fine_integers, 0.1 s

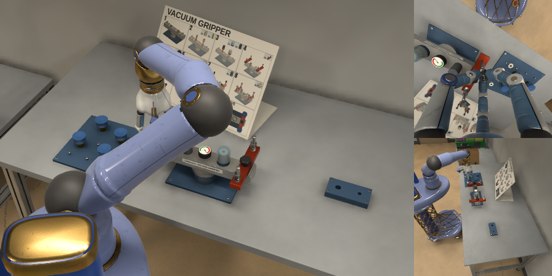R 364 -182 194, 0 0 -100, 53 85 0, 12, tips 0 -14 146, 12 7 146, -13 7 146. Base. Camera -682 -165 1145, 72 -10 -68, -14 -99 1
36374,-18156,19405,-8618,-30202,55,1225,0,-1359,14555,1233,707,14621,-1265,725,14585,0,0,0

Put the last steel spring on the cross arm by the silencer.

36426,-18191,19072,-8624,-30159,70,0,0,-636,14296,142,101,14039,-290,286,14086,-2,-5,-1
